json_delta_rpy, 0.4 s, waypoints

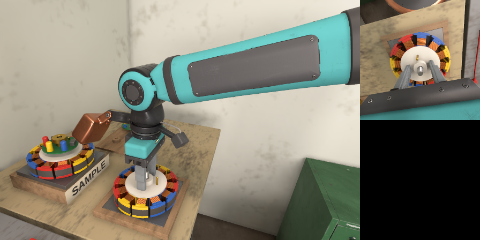R 487 66 68, 0 0 -100, -30 96 0, 46. Base. Camera 215 364 408, 49 -77 -42, -83 -56 6

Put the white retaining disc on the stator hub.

{"arm": {"position": {"x": 0.2, "y": -0.1, "z": 15.8}, "rotation": {"roll": -0.1, "pitch": 0.0, "yaw": 0.0}, "grip": 0.43}, "base": {"forward": 0.1, "left": -0.1, "turn_left": 0.0}}
